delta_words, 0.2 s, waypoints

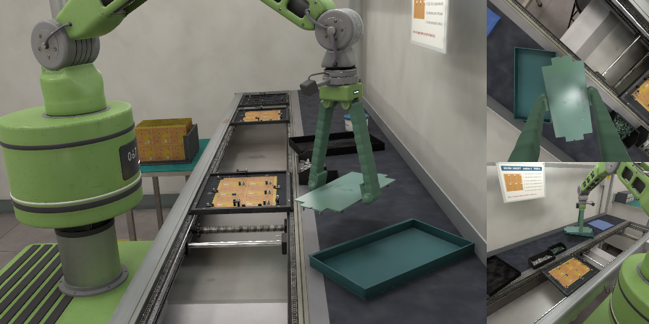R 181 370 993, 1 100 -1, -70 2 71, 109. Camera 479, -2 29 96, 100 7 0

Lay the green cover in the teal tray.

R right 26 down 3 near 47 tipnear 4 cw 7 tipright 3 close 9
